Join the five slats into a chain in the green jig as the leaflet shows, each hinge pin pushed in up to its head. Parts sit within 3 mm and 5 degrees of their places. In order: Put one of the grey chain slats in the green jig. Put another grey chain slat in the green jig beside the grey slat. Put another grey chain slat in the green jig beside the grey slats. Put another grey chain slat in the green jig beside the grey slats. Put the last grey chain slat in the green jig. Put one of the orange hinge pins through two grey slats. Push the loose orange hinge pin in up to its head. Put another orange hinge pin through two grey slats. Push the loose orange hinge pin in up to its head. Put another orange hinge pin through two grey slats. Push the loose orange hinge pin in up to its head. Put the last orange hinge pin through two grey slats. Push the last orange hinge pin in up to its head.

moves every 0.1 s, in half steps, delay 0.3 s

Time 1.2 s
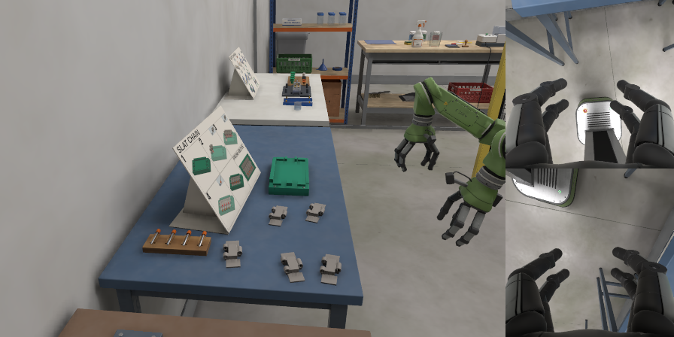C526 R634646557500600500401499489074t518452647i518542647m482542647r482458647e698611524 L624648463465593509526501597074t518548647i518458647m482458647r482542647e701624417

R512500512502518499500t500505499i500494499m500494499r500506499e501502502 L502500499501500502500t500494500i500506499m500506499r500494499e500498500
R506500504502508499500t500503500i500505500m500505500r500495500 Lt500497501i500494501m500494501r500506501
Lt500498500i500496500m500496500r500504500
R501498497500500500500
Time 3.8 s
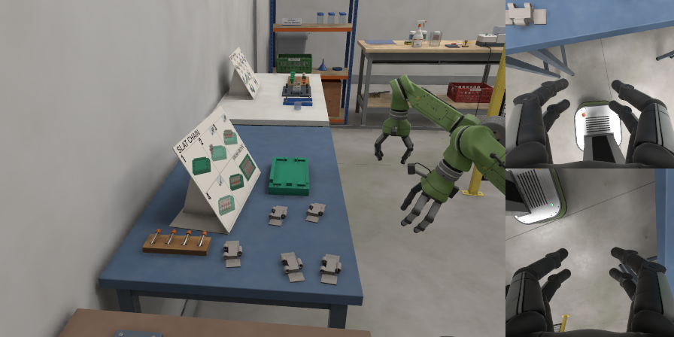C526 R620649581500600500408500540063t518460647i518540646m482540646r482460646e679611538 L602649481461591512530500595064t518540647i518460646m482460646r482540646e678626427

B558482490
B556482490
B553483491
B549485492
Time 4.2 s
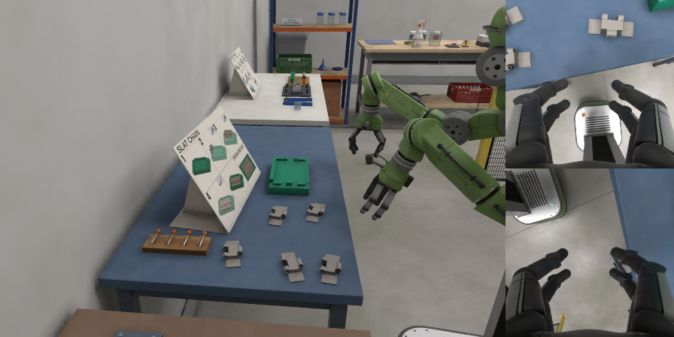C526 R600649597500600500410500543063t518460647i518540646m482540646r482460646e657611552 L579649497461591513533500595064t518540647i518460646m482460646r482540646e653626441

B544487493
B537489494
B530491495
B523493496
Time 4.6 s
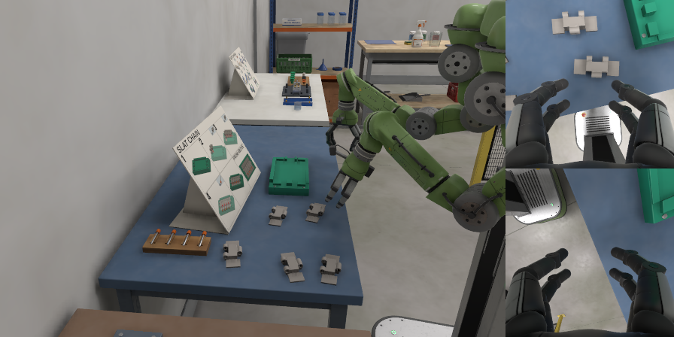C526 R583649610500600500411500545063t518460647i518540646m482540646r482460646e638611565 L560649511462591514535500594064t518540647i518460646m482460646r482540646e631626454

B515496497
hold
hold
hold
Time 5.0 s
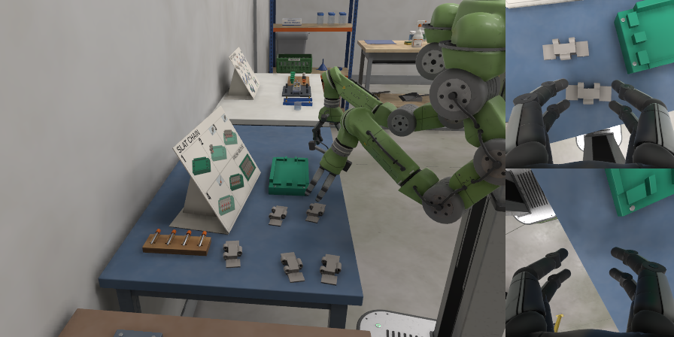C526 R571649621500600500412500547063t518460647i518540646m482540646r482460646e627611573 L545649521462591515537500593064t518540647i518460646m482460646r482540646e618626462

hold
hold
hold
hold
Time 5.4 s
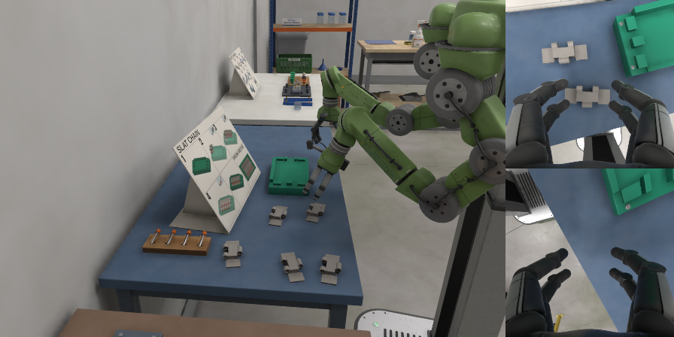C526 R571648621500600500412500547063t518460647i518540646m482540646r482460646e626611573 L545649522462591515537500593064t518540647i518460646m482460646r482540646e617626463

hold
hold
L498510495
L492524492
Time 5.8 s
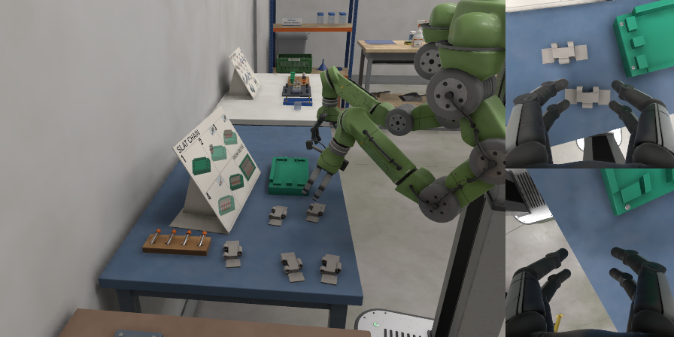C526 R570649621500600500412500547063t518460647i518540646m482540646r482460646e625611574 L544649522462591515537500593064t518540647i518460646m482460646r482540646e616626463

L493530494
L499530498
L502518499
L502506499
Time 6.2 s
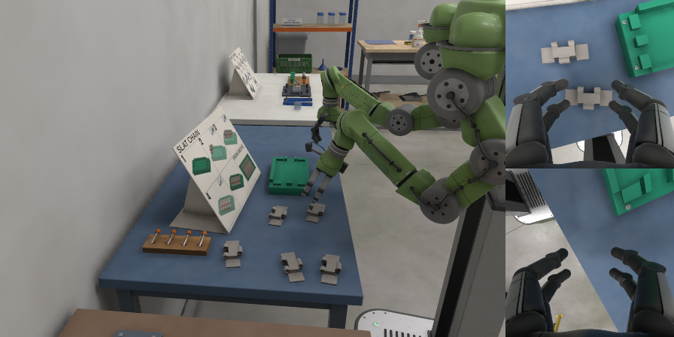C526 R570649621500600500412500547063t518460647i518540646m482540646r482460646e625611573 L544651521462591515537500593064t518540647i518460646m482460646r482540646e617627463

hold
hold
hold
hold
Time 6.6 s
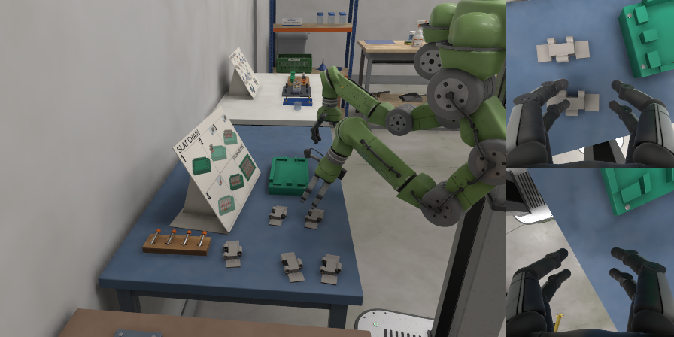C526 R570649621500600500412500547063t518460647i518540646m482540646r482460646e625611573 L543656521462591515537500593064t518540647i518460646m482460646r482540646e618628462

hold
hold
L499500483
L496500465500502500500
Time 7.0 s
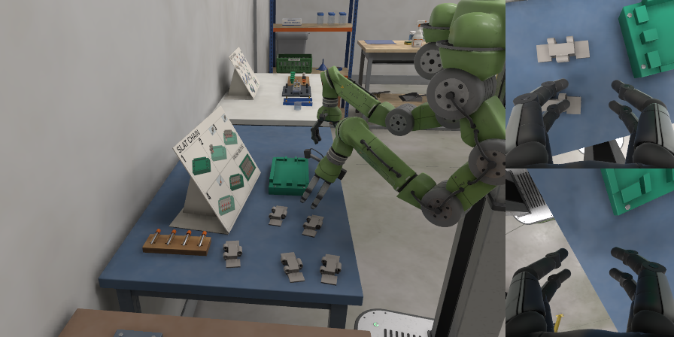C526 R570649621500600500412500547063t518460647i518540646m482540646r482460646e625611574 L543656521462591515537500593064t518540647i518460646m482460646r482540646e618628462

L490502443
L487506429
L489520444
L494534470
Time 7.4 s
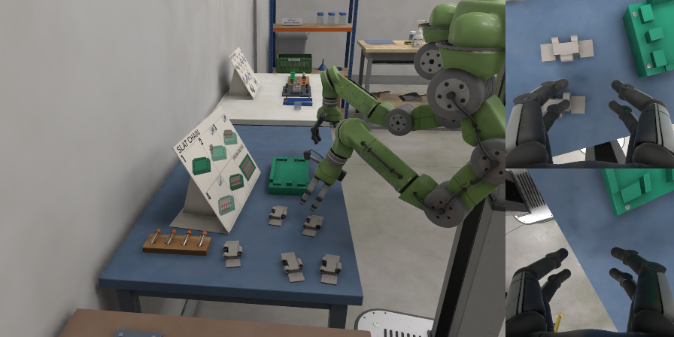C526 R570649621500600500412500547063t518460647i518540646m482540646r482460646e625611573 L543656519462591515537500593064t518540647i518460646m482460646r482540646e619628461

L497536488
L501528497
L504522498
Lm500499502
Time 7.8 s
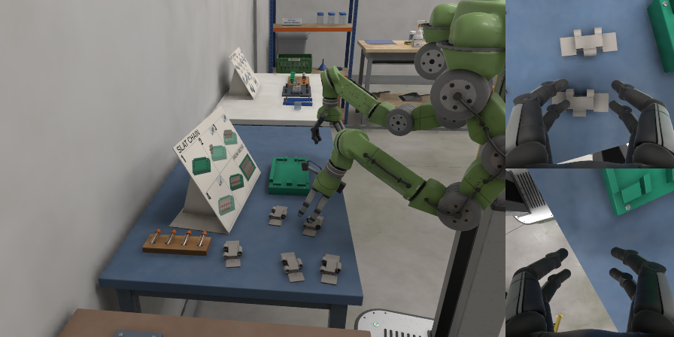C526 R570649621500600500412500547063t518460647i518540646m482540646r482460646e625611574 L540659507463591516538500593064t518540647i518460646m482460646r482540646e625628459

hold
Lm500499503
hold
hold
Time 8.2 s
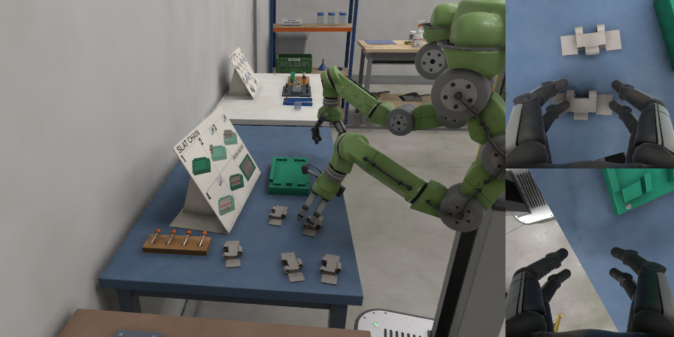C526 R570649621500600500412500547063t518460647i518540646m482540646r482460646e625611574 L540662506461591514538502593064t518540647i518460646m482461645r482540646e626629458

L503490497504500498500m500498503
L500470491502500499500m500497504
L495478483504500500500m500499501
L499510477505502498500m500501499
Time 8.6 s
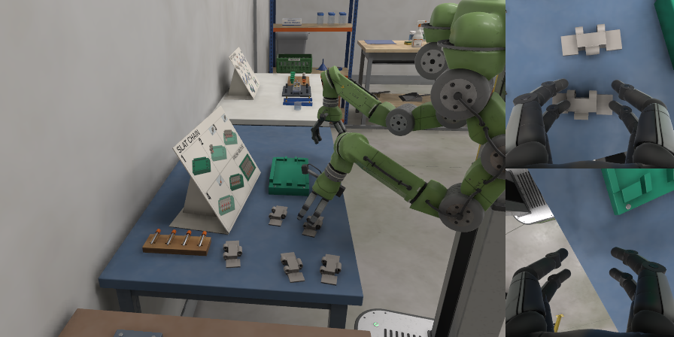C526 R570649621500600500412500547063t518460647i518540646m482540646r482460646e625611574 L540662506461591513538503593064t518540647i518460646m482461646r482540646e625629458

L502528484
L501528493
L502518499
L502508499
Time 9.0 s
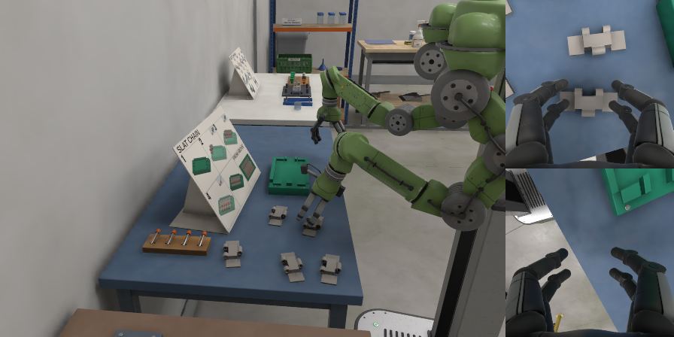C526 R570649621500600500412500547063t518460647i518540646m482540646r482460646e625611574 L539661503462591516539500592064t518540647i518460646m482460647r482540646e627628459

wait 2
Lt500494500i500506500m500506500r500494500
Lt500489500i500511500m500511500r500489500
Lt500497500i500505500m500505500r500495500
Lt500492499i500513498m500514498r500487498
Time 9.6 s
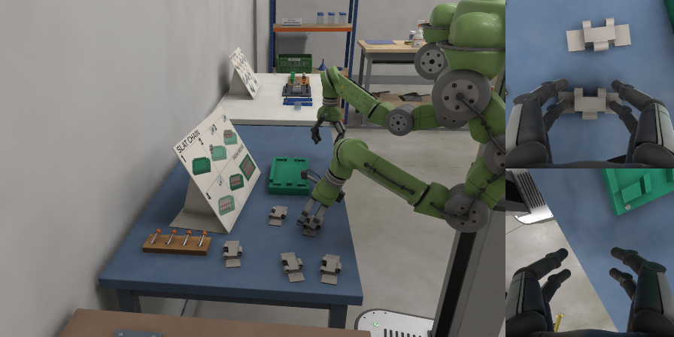C526 R570649621500600500412500547063t518460647i518540646m482540646r482460646e625611574 L539664502462591516539500592064t518540647i518460646m482460647r482540646e628629458

Lt500487497i500520495m500521495r500479495
Lt500483495i500523493m500525493r500474493
Lt500489496i500515495m500523493r500476493
Lt500508503i500487504m500503501r500496501
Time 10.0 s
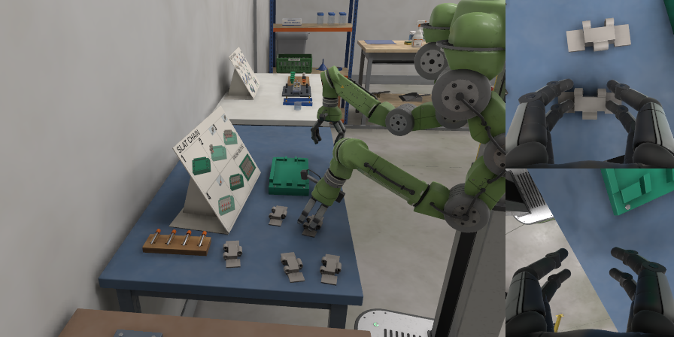C526 R570649621500600500412500547063t518460647i518540646m482540646r482460646e625611574 L539664502462591516539500592049t518533647i518468646m482466647r482534646e628629458

L502492499
L502476499m500504501r500495501
L501450506500494500500r500493500
L498424520500482500500m500507499r500493499
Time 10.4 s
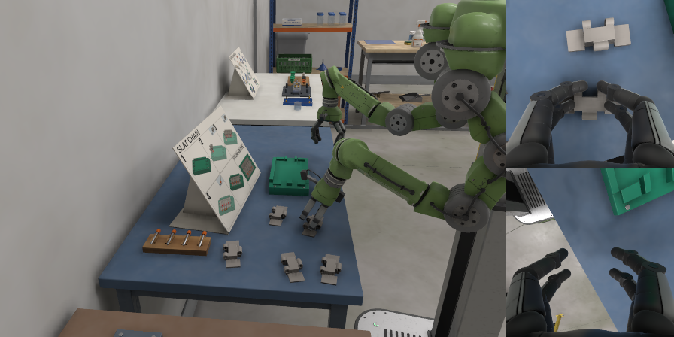C526 R570649621500600500412500547063t518460647i518540646m482540646r482460646e625611574 L539664503462591516539500592016t518519643i518487642m482469646r482532646e628629458

L493428549500458500500r500492499
L486460583500430500500m500508498r500492498
L484484608500410500500m500509498r500491498
L483494616500404500500m500510498
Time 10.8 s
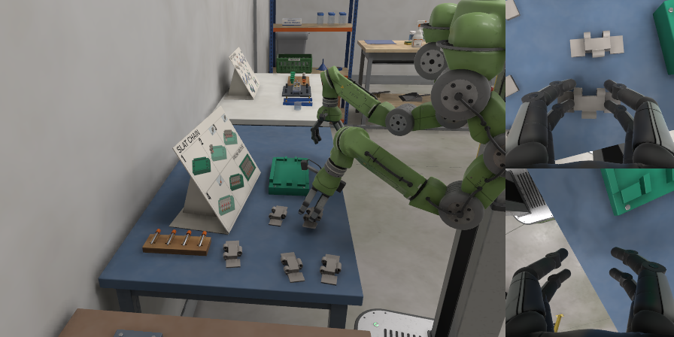C526 R570649621500600500412500547063t518460647i518540646m482540646r482460646e625611574 L539654504461591514533500594041t518528647i518472646m482467648r482532648e624627460

L482496615500406500500m500510498r500491497
L482496608501408502500m500511498r500490497
L484496603503412501500m500511497
L483498597503416501500m500512497r500489497e427428619
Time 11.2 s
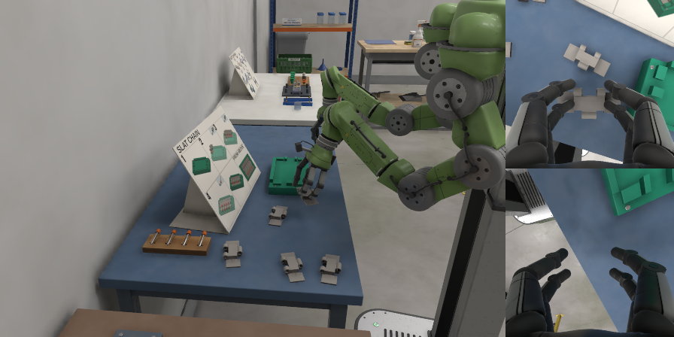C526 R570649621500600500412500547063t518460647i518540646m482540646r482460646e625611573 L535649525461591488472500596041t518528647i518471646m482468647r482532648e604623477

L482498589502422499500m500513497e430418609
L482498580502428499500r500488497e435418596
Re498500501 L486500567504436500500m500513497r500487498e441430580
L489506544504458500500m500514497r500486498
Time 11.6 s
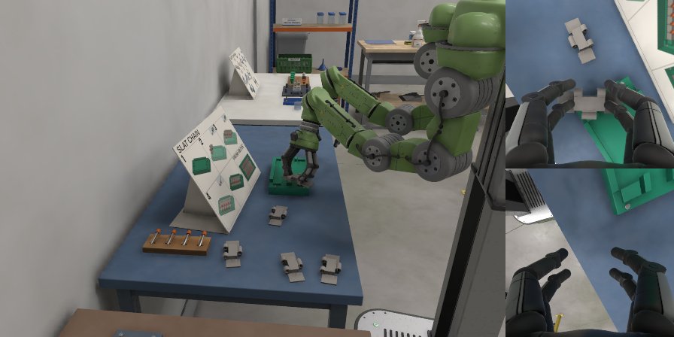C526 R570649621500600500412500547063t518460647i518540646m482540646r482460646e626611573 L532649548476591466418500557041t518528647i518471646m482468647r482532647e588609506

L493510518504478500500
L499510503m500515497r500485497e490496507
L501506497503498501500m500515496e496494502
Lm500516496r500484496
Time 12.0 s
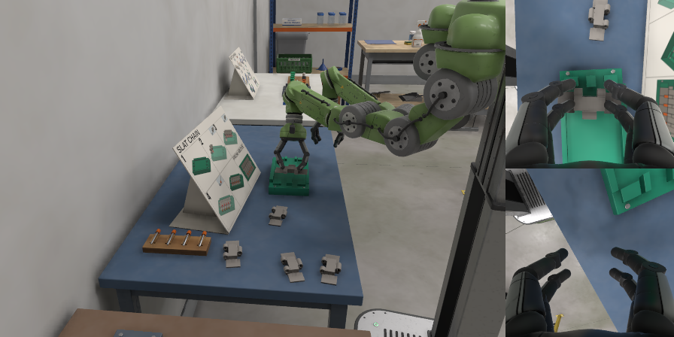C526 R570649621500600500412500547063t518460647i518540646m482540646r482460646e626611573 L529649563494591458401500515041t518528647i518471646m482469647r482532647e575593524

hold
Lm500517496r500483496
Lr500482496
Lm500518496
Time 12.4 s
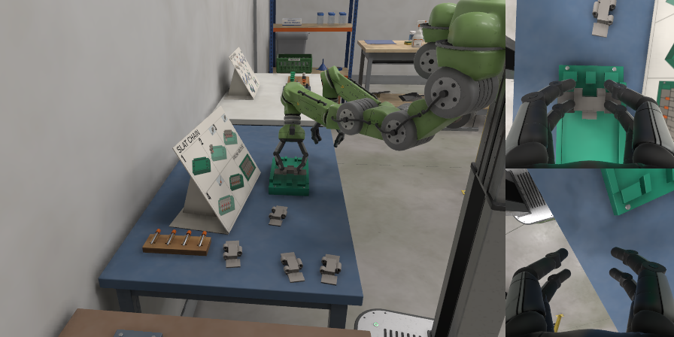C526 R570649621500600500412500547063t518460647i518540646m482540646r482460646e626611573 L529651564496591459401500510041t518528647i518471646m482469647r482532647e574592525

Lr500481496
L502496495m500519495r500481495
L501496493r500480495
Lm500520495
Lr500479495
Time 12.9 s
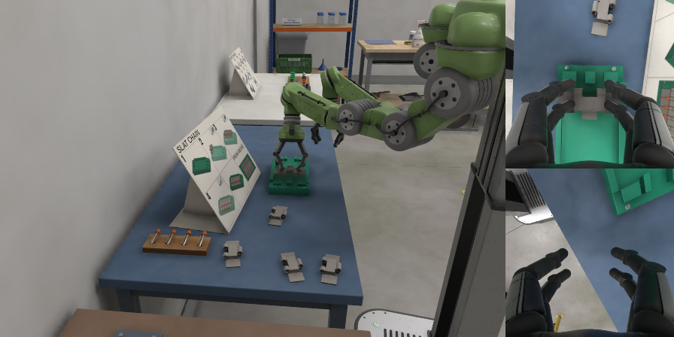C526 R570649621500600500412500547063t518460647i518540646m482540646r482460646e626611573 L529651564495591459401500511041t518528647i518471646m482469647r482532647e574593525

Lm500521495
Lr500479494
L503504497m500522495r500478494
L505510498m500522494
L504514498m500523494r500477494
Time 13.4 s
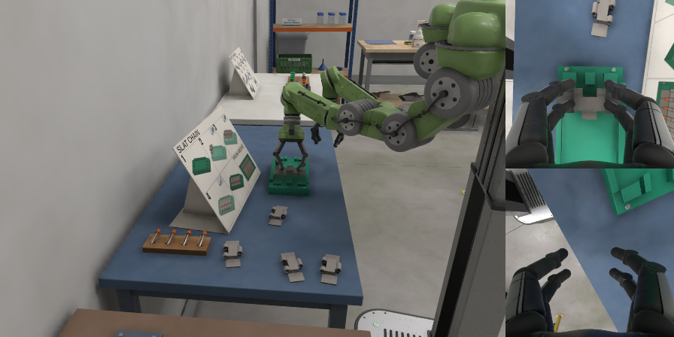C526 R570649621500600500412500547063t518460647i518540646m482540646r482460646e626611573 L529651564495591459401500511041t518528647i518471646m482469647r482531647e574593525

L501516497r500477493
L501514497502500499500r500476493
L498510496m500524493
L497506497
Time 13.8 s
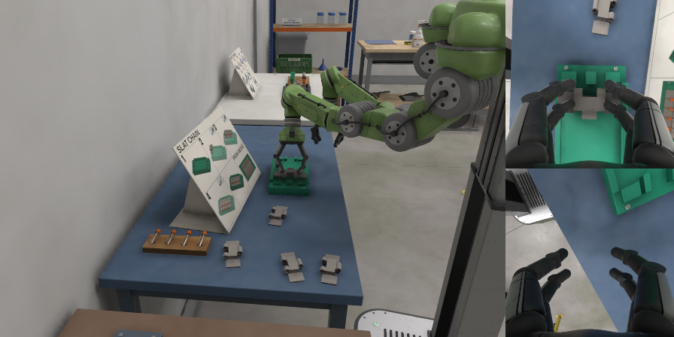C526 R570649621500600500412500547063t518460647i518540646m482540646r482460646e626611573 L529653564495591459401500511041t518528647i518471646m482469647r482531647e575594525

L498504496m500525493r500475493
L499504494
L500504489m500526492r500474492
L500502485
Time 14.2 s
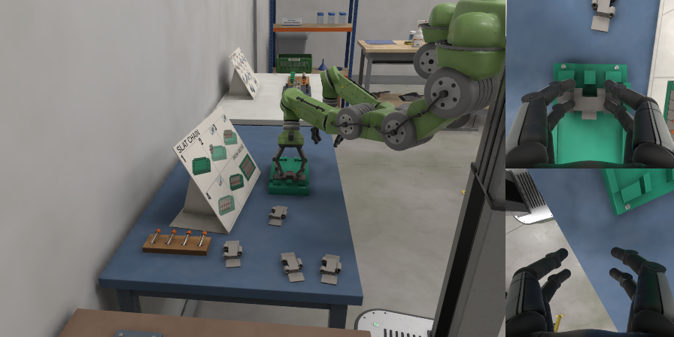C526 R570649621500600500412500547063t518460647i518540646m482540646r482460646e626611573 L528656564496591460401500511041t518528647i518471646m482469647r482531647e574596525

L499498483m500527492
L499500483r500473492
L500500485
L501500487m500528491r500473491
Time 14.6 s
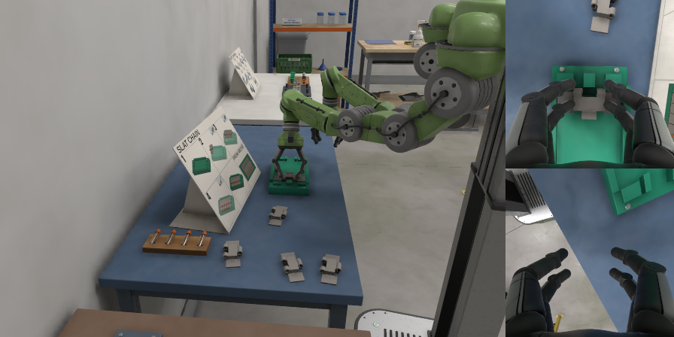C526 R570649621500600500412500547063t518460647i518540646m482540646r482460646e626611573 L528657562496591460401500511041t518528647i518471646m482469647r482531647e574597524

hold
Lm500529491r500472491
L500502496
Lm500530491r500471491
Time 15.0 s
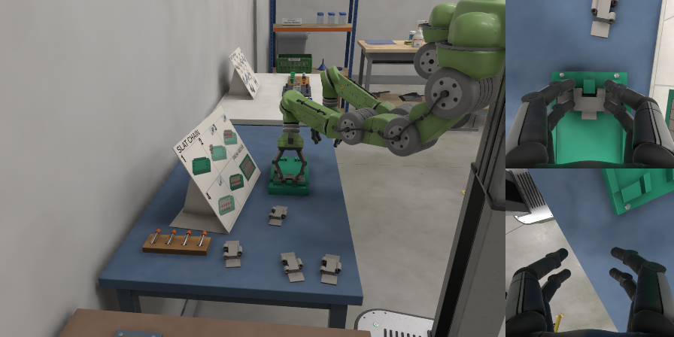C526 R570649621500600500412500547063t518460647i518540646m482540646r482460646e626611573 L528657560496592460401500511041t518528647i518471646m482469647r482531647e575598521

Lm500530490
Lm500531490
Lt500506500i500494500m500525492r500476492
Lt500512500i500489500m500519494r500483494
Lm500517494r500485495
Lm500516495r500486495
Lm500514496r500488496
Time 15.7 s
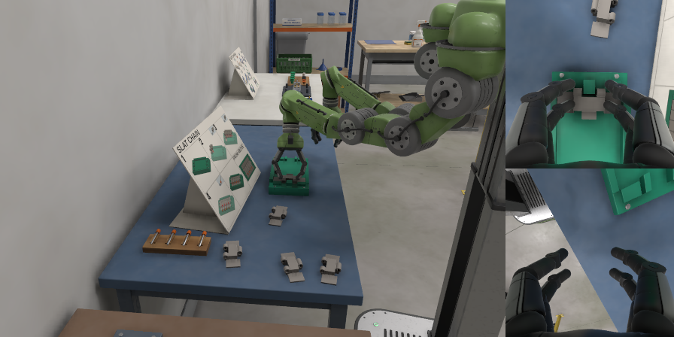C526 R570649621500600500412500547063t518460647i518540646m482540646r482460646e626611573 L528657560496592460401500511043t518529647i518470646m482469647r482531647e575598521

Lm500513497r500490497
Lm500512497r500491498
Lm500510498r500493499
L501498497m500508498r500494499
Lm500507499r500496500
Lm500506499r500497500
Lm500504500r500499500
Lm500503500r500500501
Lm500502500r500502501
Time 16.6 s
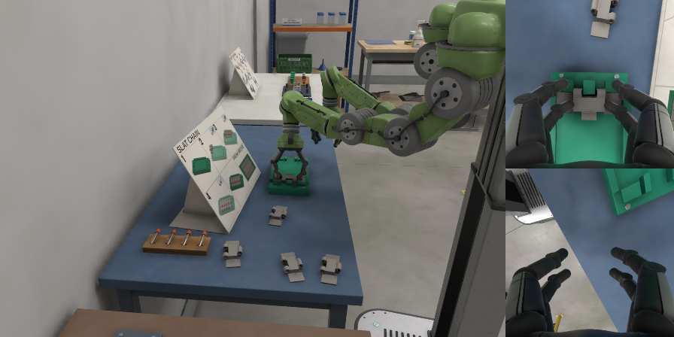C526 R570649621500600500412500547063t518460647i518540646m482540646r482460646e626611573 L528657559496591460401500511064t518540647i518461646m482468645r482532645e575598521

Lm500501500r500503501
Lm500499501r500504501
Lm500498501r500505501
Lm500497501r500506501
Lm500496500r500506500
Lm500496500r500506500
L503492497m500496500r500505500
L503476497m500496500r500504500
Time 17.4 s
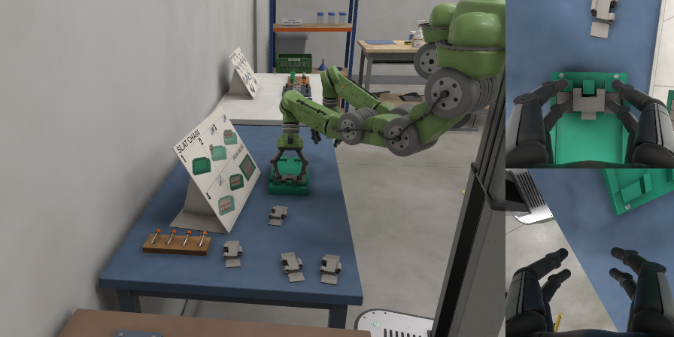C526 R570649621500600500412500547063t518460647i518540646m482540646r482460646e626611573 L528657559496592460401500511064t518540647i518461646m482465647r482536647e575598521

L495464478504508498500r500501500
L481464447510522498500m500499500r500499500
L468472418516534497500r500498500
L458486394519542494500
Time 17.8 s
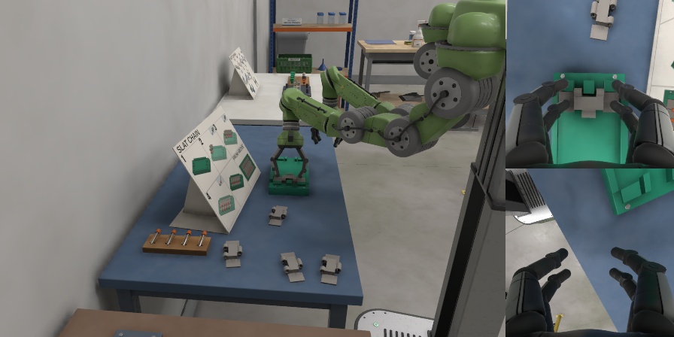C526 R570649621500600500412500547063t518460647i518540646m482540646r482460646e626611573 L527654559495592460401500512064t518540647i518461646m482461647r482542647e575597521

L453496383520546491500
L451500382519548489500
L449500383519548488500
L448500385518548486500
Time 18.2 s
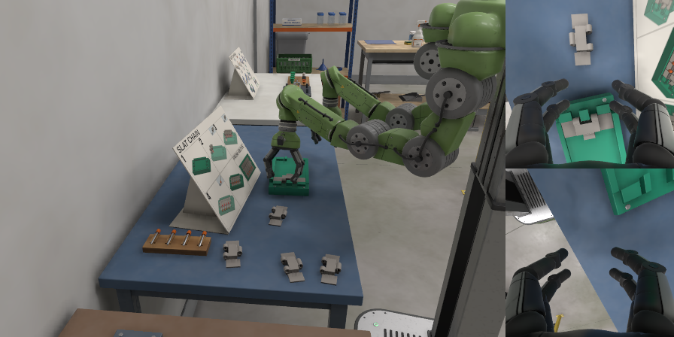C526 R570649621500600500412500547063t518460647i518540646m482540646r482460646e626610573 L520649541490596475407500538064t518540647i518461646m482460647r482541647e578602505

L450498385517548484500
L449498383514548483500
L450498385514548483500
L448498385512550482500
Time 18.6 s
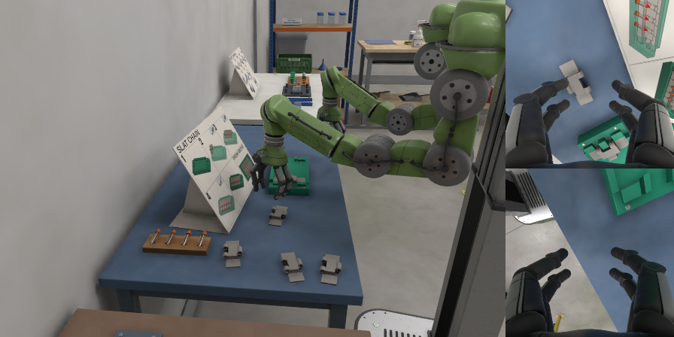C526 R570649621500600500412500547063t518460647i518540646m482540646r482460646e626611573 L508649517494600493427500569064t518540647i518461646m482460647r482540647e578606487

L448500385509550481500
L449500387508548479500
L452504394506546480500e416450462
L459514407504540483500
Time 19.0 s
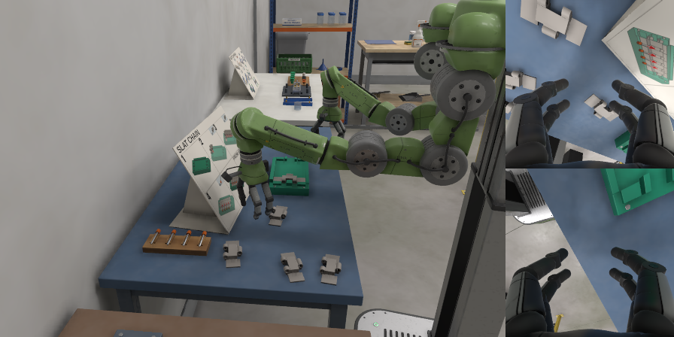C526 R570649621500600500412500547063t518460647i518540646m482540646r482460646e626611573 L499649495506600503453500588064t518540647i518461646m482460647r482540647e569600476

L471526434502530488500
L486530467500516496500
L499526492
L503514501
